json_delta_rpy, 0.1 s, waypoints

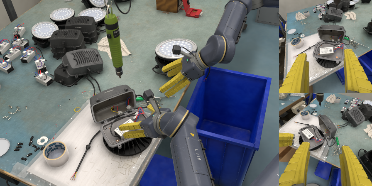R 581 203 203, 66 39 -64, 51 -86 0, 88. L 562 390 180, 81 -13 -57, -17 -99 -1, 101. Camera 80 889 964, 49 -53 -69, -78 -62 -8

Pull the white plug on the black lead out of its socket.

{"done": true}
